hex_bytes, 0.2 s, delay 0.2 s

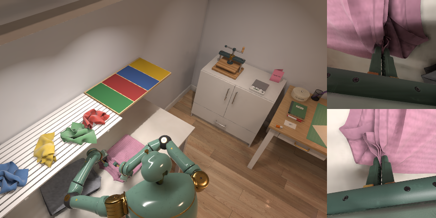R -145 1483 823, -6 94 33, 26 -30 92, 4. L -323 1484 950, 15 87 47, -79 39 -47, 4. Base. Camera 2302, 5 70 71, 100 -8 0

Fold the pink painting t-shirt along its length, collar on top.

7FD7F180484B829907FC280880F7F66D9776754F91800800800
